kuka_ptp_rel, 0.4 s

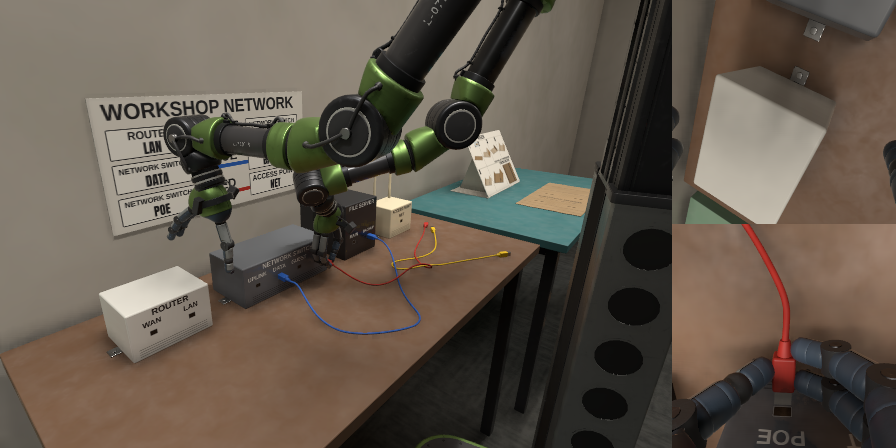R joints -30 19 54 -34 -100 -48, 493 -66 61, 3 -5 -100, 16 99 -5, 11, tips 0 -15 145, 12 13 147, -12 13 146. L joints 0 27 64 0 -111 0, 640 222 175, 34 0 -94, -94 0 -34, 126, tips 0 75 145, 12 -74 147, -12 -74 147. Torso joints 816. Base. Camera 52 784 514, 41 -84 -35, -90 -44 0

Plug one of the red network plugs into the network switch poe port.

R: PTP_REL {A1 0.44, A2 -0.21, A3 0.40, A4 0.14, A5 0.67, A6 -0.63}
R: GRIP(0.0)
L: PTP_REL {A1 0.00, A2 -0.05, A3 0.10, A4 0.00, A5 -0.04, A6 0.00}
